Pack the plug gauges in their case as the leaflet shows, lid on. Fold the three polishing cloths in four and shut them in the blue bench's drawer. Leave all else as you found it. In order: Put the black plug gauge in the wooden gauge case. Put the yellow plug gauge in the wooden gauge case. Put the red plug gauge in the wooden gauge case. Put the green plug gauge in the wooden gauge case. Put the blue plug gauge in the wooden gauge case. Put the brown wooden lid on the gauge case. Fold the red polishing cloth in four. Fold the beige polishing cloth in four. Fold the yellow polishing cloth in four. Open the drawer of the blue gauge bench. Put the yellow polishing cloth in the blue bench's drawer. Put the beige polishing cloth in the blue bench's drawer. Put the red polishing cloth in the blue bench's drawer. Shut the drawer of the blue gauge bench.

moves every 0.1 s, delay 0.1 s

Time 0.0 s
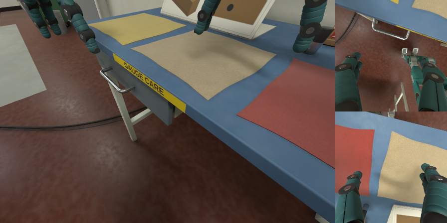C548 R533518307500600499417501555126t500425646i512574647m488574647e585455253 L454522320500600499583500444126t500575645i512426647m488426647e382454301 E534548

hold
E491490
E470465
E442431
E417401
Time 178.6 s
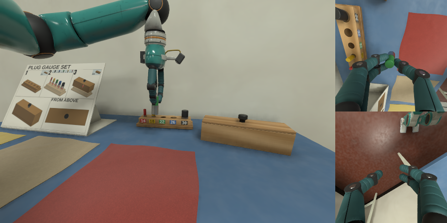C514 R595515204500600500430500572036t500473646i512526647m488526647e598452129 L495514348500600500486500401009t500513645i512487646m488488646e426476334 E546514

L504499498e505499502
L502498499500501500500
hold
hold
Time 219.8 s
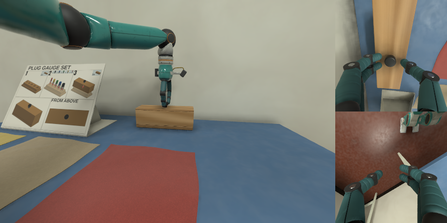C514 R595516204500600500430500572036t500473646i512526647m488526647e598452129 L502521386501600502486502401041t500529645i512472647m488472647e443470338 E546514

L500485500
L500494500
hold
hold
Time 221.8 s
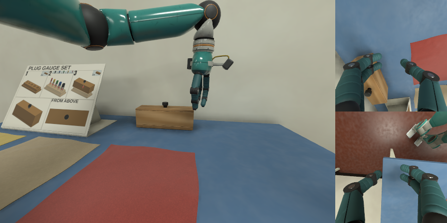C514 R596521246500600500400500497040t500471646i512528647m488528647e613471173 L530518348499600500452499412041t500529645i512472647m488472647e458472338 E546514

R501504528501483500500 L523505476500506499500
R500503528500484499500 L523505476500506499500
R500503529500484499500e497500528 L523505476500507500500
R500504529500483500500 L523505477500507500500e523501495
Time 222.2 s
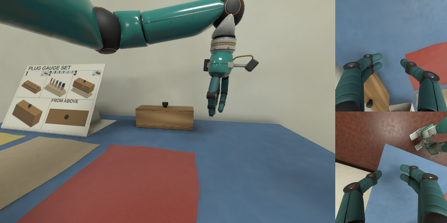C514 R596523258500600500404500472040t500471646i512528647m488528647e612473186 L540520337499600500444500417041t500529645i512472647m488472647e467474336 E546514

R500503528501483500500 L524505477500507500500e523500494
R500502529501484500500 L524505477500507500500
R500505528500484500500 L524508477500506500500
R501504528500484499500 L524506479500506500500
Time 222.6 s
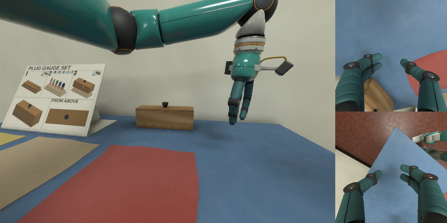C514 R596524271499600499414499449040t500471646i512528647m488528647e609474198 L551523327499600500436500423041t500529645i512472647m488472647e477475333 E546514

R501503526501485499500 L522506480500506500500
R500503523501486500500 L520506482500505499500
R500502518501489500500 L516504486500504499500
R500501513500493499500 L511503491500503500500
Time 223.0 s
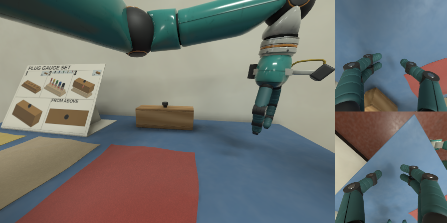C514 R596526281499600500426499432040t500471646i512528647m488528647e606474207 L559525319499600500430500428041t500529645i512472647m488472647e486476329 E546514

R500501507500497499500 L506502495500502500500
hold
hold
hold
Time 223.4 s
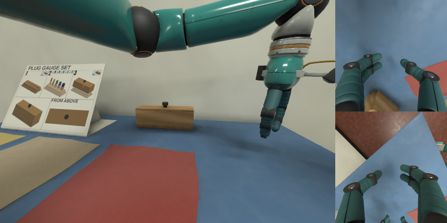C514 R596526282500600500428500430040t500471646i512528647m488528647e605474208 L561526318499600500429500430041t500529645i512472647m488472647e488477329 E546514

B500500501
B498501507
B496502518
B493504532
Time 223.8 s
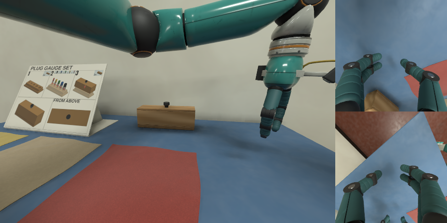C514 R596526282500600500428500430040t500471646i512528647m488528647e605474208 L561526318499600500429500430041t500529645i512472647m488472647e487477329 E546514

B490505545
B487507555
B485507563
B483508570
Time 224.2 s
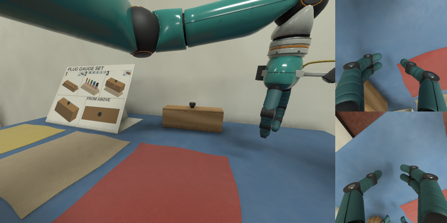C514 R596526282500600500428500430040t500471646i512528647m488528647e605474208 L561526318499600500429500430041t500529645i512472647m488472647e488477328 E546514

B483508574
B483508575
B483508574
B483508571
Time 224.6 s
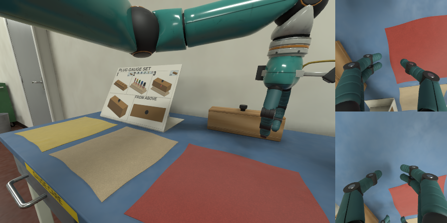C514 R596526282500600499428500430040t500471646i512528647m488528647e605474208 L561526318500600500429500430041t500529645i512472647m488472647e488477329 E546514

B485507565
B487506556
R501500500 B489505546
B492504535
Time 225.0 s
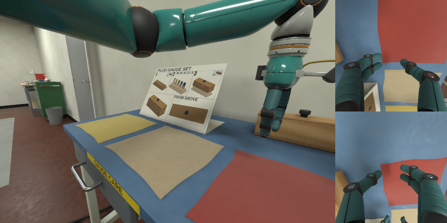C514 R596526282500600499428500430040t500471646i512528647m488528647e605474208 L561526318500600500429500430041t500529645i512472647m488472647e488477329 E546514

B495503522
B498501509
hold
hold
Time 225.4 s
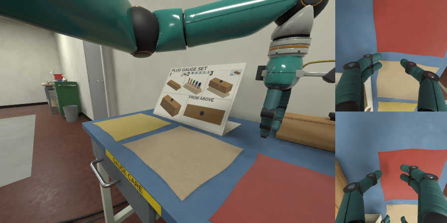C514 R596526282500600500428500430040t500471646i512528647m488528647e605474208 L561526318500600500429500430041t500529645i512472647m488472647e488477329 E546514

hold
hold
hold
hold
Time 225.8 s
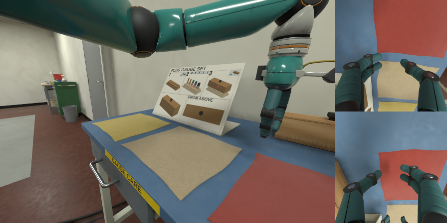C514 R596526282500600500428500430040t500471646i512528647m488528647e605474208 L561526318499600500429500430041t500529645i512472647m488472647e488477329 E546514

hold
E492503
E469510
E436520
E403530
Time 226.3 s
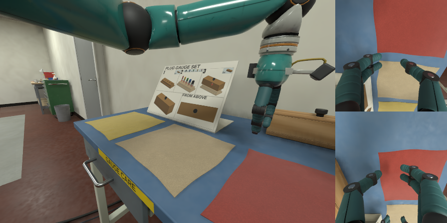C516 R589525292500600500436500423040t500471646i512528647m488528647e606473220 L550525324499600500437500422041t500529645i512472647m488472647e476476326 E539516

E381537
E375539
E386536
E414527
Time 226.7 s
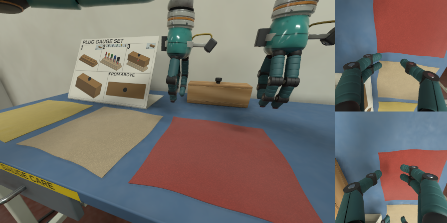C525 R545521326500600500482500402040t500471646i512528647m488528647e596469272 L496521335499600500483500401041t500529645i512472647m488472647e430472301 E510525

E450516
hold
hold
hold
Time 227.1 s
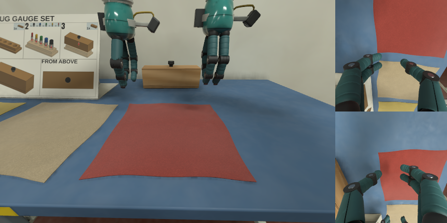C528 R527520333500600500499500400040t500471646i512528647m488528647e587468287 L477520333499600500500500400041t500529645i512472647m488472647e419471288 E500529

hold
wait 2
R500504501 L501504501
R501509501 L502509501
R502516502 L503515502
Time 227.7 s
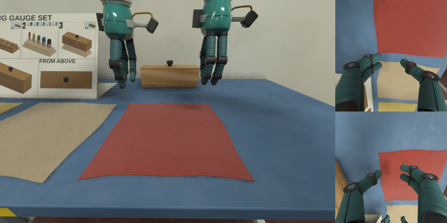C529 R527522333500600500500500400040t500471646i512528647m488528647e587469288 L478522333499600500501500400041t500529645i512472647m488472647e419472288 E500529

R502520502 L504518503
R502523503 L505522504500501500500
R503524503 L505523504
R503524503 L504523503
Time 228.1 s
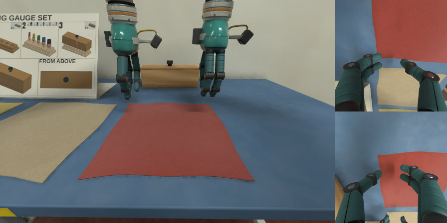C529 R528531334500600500500500400040t500471646i512528647m488528647e587474287 L480531334499600499500499400041t500529645i512472647m488472647e422476288 E500529

R502521503 L504520504
R502517502 L504515503
R502512501 L502511502
R501506501 L501506501500501499500
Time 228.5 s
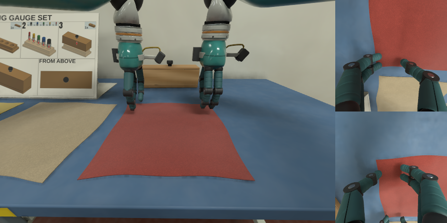C529 R529539335500600500500500400040t500471646i512528647m488528647e586478287 L481538336499600500500500400041t500529645i512472647m488472647e424480288 E500529

hold
hold
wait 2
R500501500 L500501500
R500503500 L500503500
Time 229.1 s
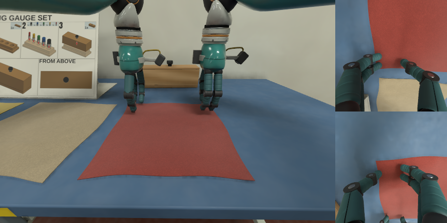C529 R529539335500600500500500400040t500471646i512528647m488528647e586478287 L481539336500600500499500400041t500529645i512472647m488472647e424480288 E500529

R500504500 L500504500
R500503500 L500503500
R500503500 L500503500
R500504499 L500504500
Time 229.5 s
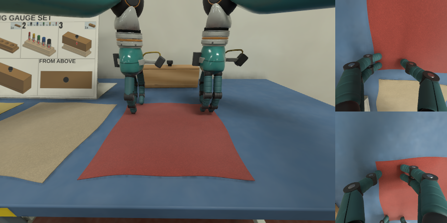C529 R529541335500600500500500400040t500471646i512528647m488528647e586479287 L481540336500600500499500400041t500529645i512472647m488472647e424481288 E500529

R499504500 L500504500
R499503500 L500504499
R500503500 L500504499
R501503500
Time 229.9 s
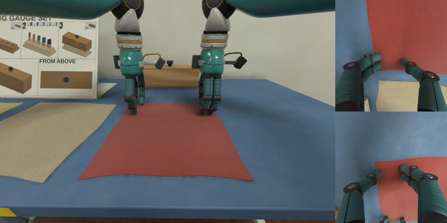C529 R529542335500600500500500400040t500471646i512528647m488528647e586480287 L481541336500600500500500400040t500529645i512472646m488472646e424482288 E500529

Lt500498500i500501500m500502500
R500503501i500500499 Lt500495499i500504500m500504499
Lt500494499m500505499
Rm500501500
Ri500501500 Lt500498500m500502500
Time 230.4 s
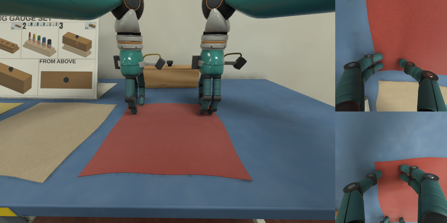C528 R529542335500600500500500400040t500471646i512528646m488528646e586480287 L481541336501600500500500400032t500524644i512475646m488476646e424482288 E500529

Ri500500501
Lt500501501
Lm500500501
Li500500501
Rt500505500i500495500m500496500 Lt500498500i500502500m500502500
Lt500491498i500508499m500508499
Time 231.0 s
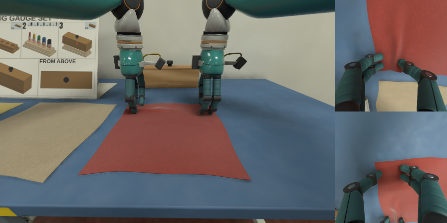C528 R529542335500600500500500400040t500471645i512528646m488528646e586480287 L481541336501600500499500400031t500524645i512475646m488476646e424482288 E500529

R501503500t500505500m500495500 Lt500483494i500514497m500513496
Rt500505500i500496500m500496500 Lt500481493i500516496m500515495
Rt500505500i500496500m500496500 Lt500485494i500513496m500513496
Rt500505500i500496500m500496500 L500502500t500491497i500510498m500510498
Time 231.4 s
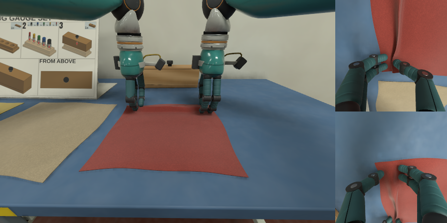C529 R529542335500600500500500400029t500477645i512523646m488523646e586480287 L481541336500600500499500400000t500507639i512489643m488490642e424482288 E500529

Rt500505500i500496500m500496500 L500502500t500494499i500507499m500507499
R500503500500500500500t500505500i500496500m500496500 L500502500t500495499i500506499m500506499
Rt500504500m500496500 L500503500t500494499i500506499m500506499
R500504500t500504500i500496500m500496500 L500504500t500494498i500507498m500507498
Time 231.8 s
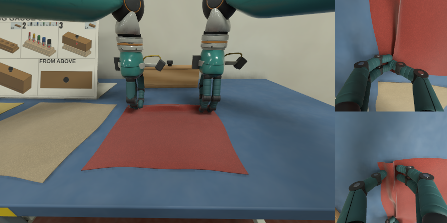C529 R529542335500600500500500400018t500483645i512518646m488518646e586480287 L481542336500600500499500400000t500502639i512495642m488495642e424482288 E500529

Rt500504500m500496500 Lt500493498m500507498
Rt500504501i500497501m500496501 Lt500492497i500507498m500508498
Rt500504501i500497501m500496501 Li500507498
Rt500504500i500497500m500496500 Lt500492496i500508498m500508497
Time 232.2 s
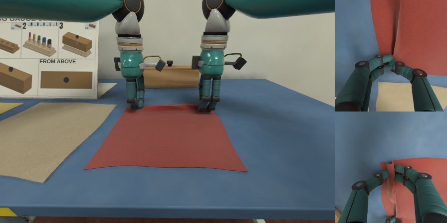C528 R529542335500600500500500400009t500488645i512515646m488514646e586480287 L481542336500600500499500400000t500502640i512496642m488497643e424482288 E500529

Rt500505500i500496500m500495500 Lt500491495i500509497m500509496
Rt500505500i500495500m500494500 L499504500
Rt500500499
R501504499t500500499i500495500m500499499
